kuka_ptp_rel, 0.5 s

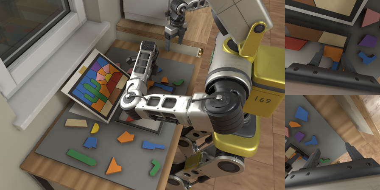R joints 66 87 -69 132 -93 88 -105, 300 -329 136, 0 0 -100, -50 -87 0, 81. L joints 64 -4 -81 83 -117 96 83, 365 -104 51, 0 0 -100, -1 -100 0, 56. Torso joints 408. Base. Camera 132 637 839, 22 -63 -75, -94 -33 0

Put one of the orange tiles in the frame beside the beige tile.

L: PTP_REL {A1 -0.27, A2 -0.10, A3 -0.31, A4 -0.45, A5 -0.27, A6 -0.48, A7 -0.21}
L: GRIP(53.4)
